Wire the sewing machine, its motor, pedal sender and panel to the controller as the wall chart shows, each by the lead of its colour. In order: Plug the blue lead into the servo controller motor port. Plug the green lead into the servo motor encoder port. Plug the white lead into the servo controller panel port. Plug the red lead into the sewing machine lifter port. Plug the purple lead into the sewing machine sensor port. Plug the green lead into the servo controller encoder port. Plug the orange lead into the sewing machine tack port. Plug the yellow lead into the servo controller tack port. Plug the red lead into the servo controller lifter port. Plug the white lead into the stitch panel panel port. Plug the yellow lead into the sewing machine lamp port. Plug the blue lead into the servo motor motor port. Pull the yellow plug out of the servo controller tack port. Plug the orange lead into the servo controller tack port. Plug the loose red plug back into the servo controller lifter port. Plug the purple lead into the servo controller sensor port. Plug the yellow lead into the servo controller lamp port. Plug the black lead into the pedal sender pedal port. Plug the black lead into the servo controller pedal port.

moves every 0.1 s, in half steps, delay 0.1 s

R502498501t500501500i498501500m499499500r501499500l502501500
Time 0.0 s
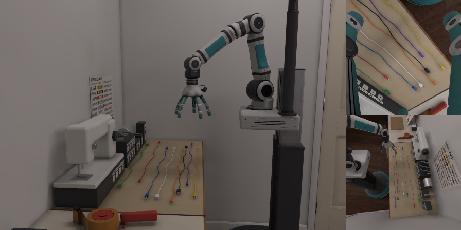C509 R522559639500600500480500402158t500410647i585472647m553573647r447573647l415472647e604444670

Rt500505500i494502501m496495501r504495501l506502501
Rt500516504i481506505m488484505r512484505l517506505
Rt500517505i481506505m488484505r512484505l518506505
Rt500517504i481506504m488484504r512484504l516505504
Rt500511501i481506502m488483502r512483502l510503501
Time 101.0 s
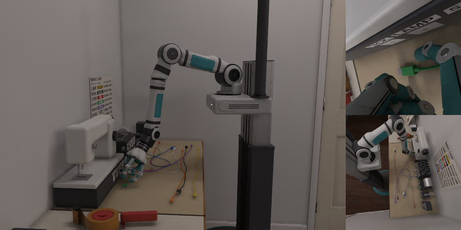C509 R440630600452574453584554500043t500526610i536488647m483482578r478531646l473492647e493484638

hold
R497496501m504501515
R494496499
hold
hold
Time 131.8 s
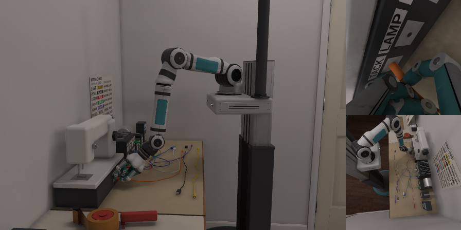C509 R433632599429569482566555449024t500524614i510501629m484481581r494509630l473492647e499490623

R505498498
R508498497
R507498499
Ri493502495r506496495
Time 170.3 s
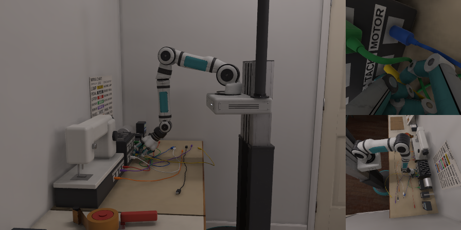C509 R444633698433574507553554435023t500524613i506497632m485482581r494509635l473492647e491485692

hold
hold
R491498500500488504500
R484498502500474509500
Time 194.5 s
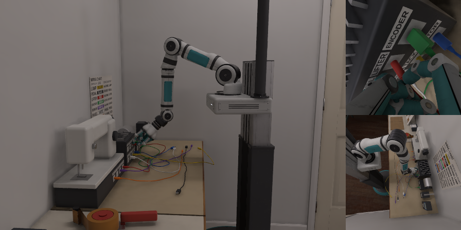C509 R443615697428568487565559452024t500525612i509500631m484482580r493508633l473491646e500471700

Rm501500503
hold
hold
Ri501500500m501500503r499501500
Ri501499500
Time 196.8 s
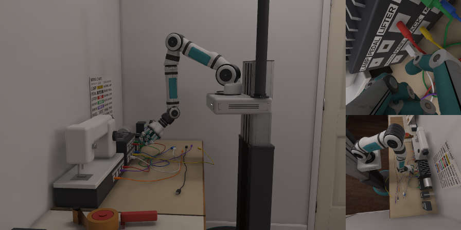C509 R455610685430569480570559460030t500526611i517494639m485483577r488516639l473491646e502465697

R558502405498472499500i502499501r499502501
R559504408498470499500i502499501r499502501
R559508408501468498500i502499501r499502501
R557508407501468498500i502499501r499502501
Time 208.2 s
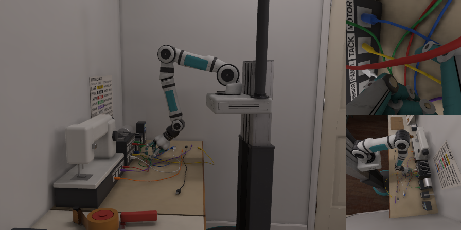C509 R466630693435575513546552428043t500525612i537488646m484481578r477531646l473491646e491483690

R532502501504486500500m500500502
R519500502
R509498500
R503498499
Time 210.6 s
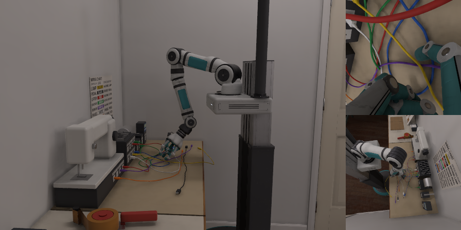C509 R483630689437574477575548454043t500525612i537488646m484481580r477531646l473491646e503485717

R497500497486476496500
R499508497490484498500
R501516498
R503520499
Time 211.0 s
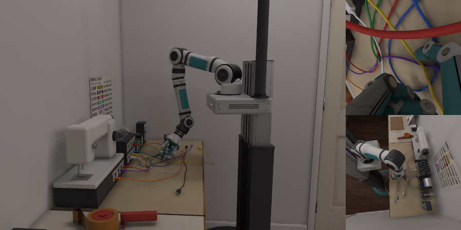C509 R483631688443573462582543461043t500525613i537488646m484481579r477531646l473491646e507484721

R504518500
R515510500
R525502503
R532498501
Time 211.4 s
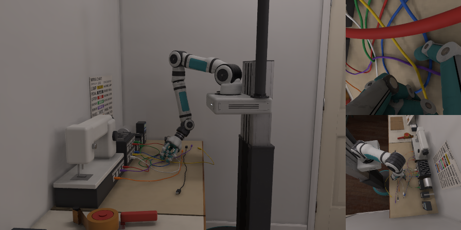C509 R485634689443573462582543461043t500525612i537487646m484481580r477531646l473491646e508488724

R533498500
R533498500
R533498500
R533500500
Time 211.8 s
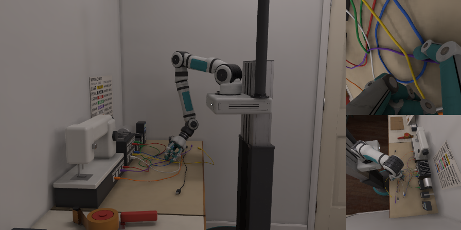C509 R491634689443573462581543461043t500525613i536485646m484481580r477531646l473491646e510489727

R533500500
R535500500
R532496501
R517482501
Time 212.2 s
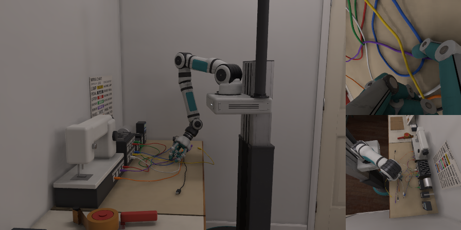C509 R498634689443573462582543462042t500525612i536484646m484481580r477531646l473491646e516491734

R496470500501502498500
R473476501506510501500
R462488502512520503500
R457496503515526505500
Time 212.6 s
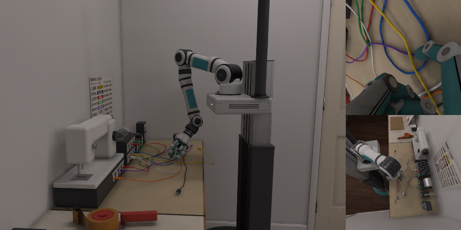C509 R494630690440574469578545457043t500525613i537488646m484481580r477531646l473491646e512485728

R458498501515526505500
R458500501515526505500
R462500502515524505500
R475498502512516503500
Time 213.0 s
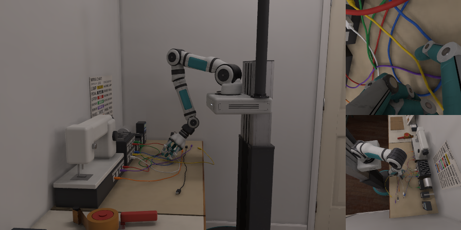C509 R484630691434575489568553449042t500525612i537488646m484481580r477531646l473491646e501486714

hold
R502498501
hold
hold
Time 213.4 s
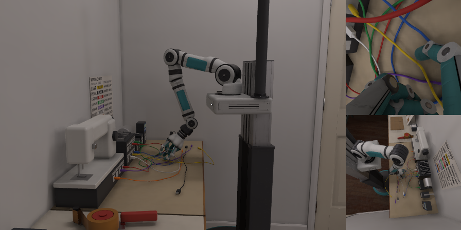C509 R483630691434574492567554449042t500525613i537488646m484481580r477531646l473491646e499486711

hold
hold
R501500498
hold
R503498499
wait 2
R498500505500498500500m501500502
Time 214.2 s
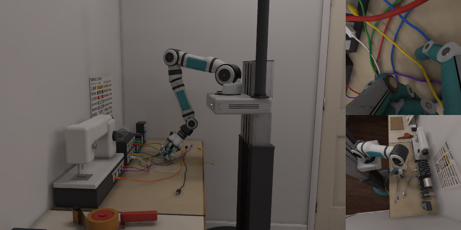C509 R483630691434574492567554449042t500525613i537488646m484481580r477531646l473491646e499486711

R496500509500496500500
Rm501500502
Rm500500502
Rm500500502
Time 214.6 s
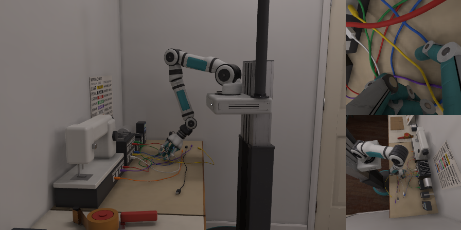C509 R483630692434575491568554450042t500525612i537488646m484481578r477531646l473491646e500486712

R500498500
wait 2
Rr501500500
hold
Ri498501500r501499500
Rm500500502
Rr501498500
Ri498501499m500500502
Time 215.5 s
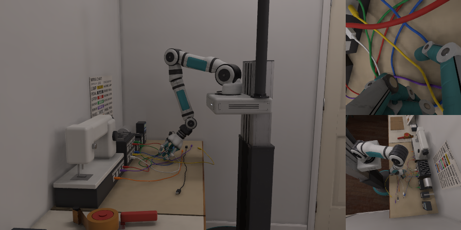C509 R482630692434575491568554450042t500526611i536488646m484482577r478530646l473491646e500486712

hold
Rr501498500
Ri498500499
hold
Ri498501499r501498499
hold
R502502501i490503496m502500509r506491496
R500520504499502502500i490503496r506492496
R497538507499504502500i490503496r506492496
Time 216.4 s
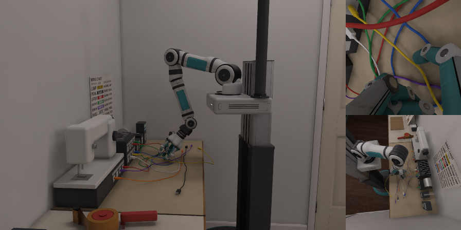C509 R482630692434575491568554450038t500526611i531490644m484481577r481525645l473491646e500486712

R496538509500504500500i491503495m502500509r506492495
R499526508500504500500i491503495m502500509r506492495
R501516507i491503494m503500509r506492494
R503510503i491503494m503500509r506493494
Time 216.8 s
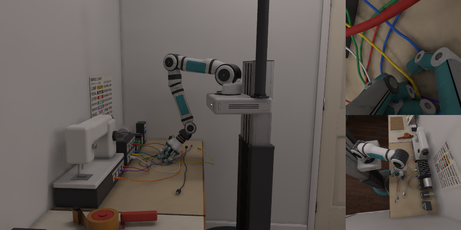C509 R481638694433574493566554448030t500525612i518494638m484481579r489515639l473491646e499494714

R502508501i492503494r505493494
R503508499i492504494r505493494
R501506498i493504493r505494493
Ri493504493r506494493
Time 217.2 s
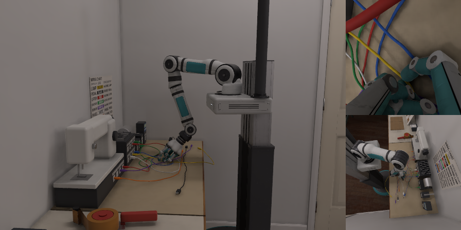C509 R481640694433574493566554448023t500525612i508495631m484481579r494506633l473491646e498496715

Ri493505493r506494493
R503502499i494505493r506495493
Ri494505493r506495493
R503500499i494505493m502500510
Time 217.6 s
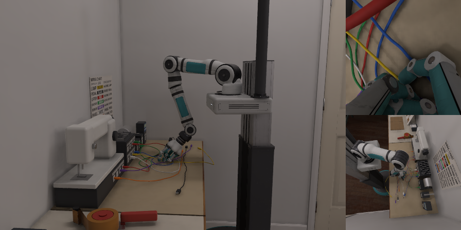C509 R481640694433574493566554448022t500525612i506495628m484481580r494504629l473491646e498496714

R503496497i494505493r506495493
R503490497
R503484499m503501509
R502478501i494505493r506495493
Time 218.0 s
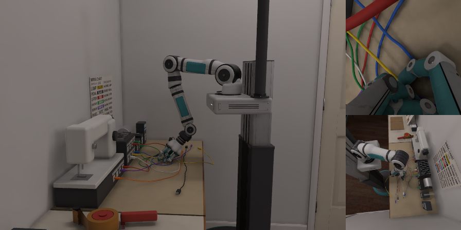C509 R481639694433574493566554448022t500525612i506495627m484480580r494504629l473491646e498495714

R500474500
R500474500
R500482500i494505493r506495493
hold
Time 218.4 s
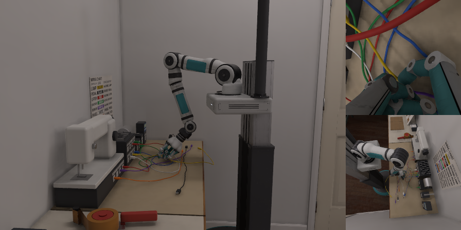C509 R481634694433574493566554448022t500525612i506495627m484481580r494504628l473491646e499490713

hold
hold
R502506501i490506488m504502513r509492488
R502514501
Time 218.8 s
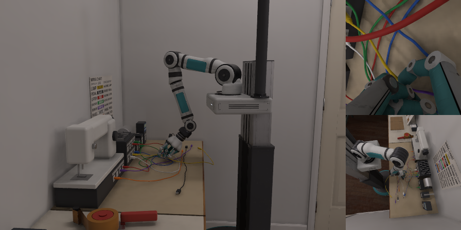C509 R481634694433574493566554448022t500525612i506495626m484481580r495504628l473491646e499490714

R502518501i490506488r508492488
R504518502i490506488r508492488
hold
R503502499i490507488r509492488
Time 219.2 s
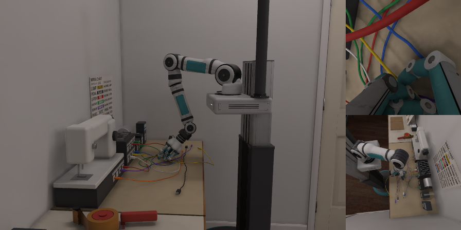C509 R481638694433574493566554448022t500525612i505495625m484481579r494504626l473491646e499494714

hold
Ri491507488r509493488
Ri493506500r507495500
Ri510501509r496510509
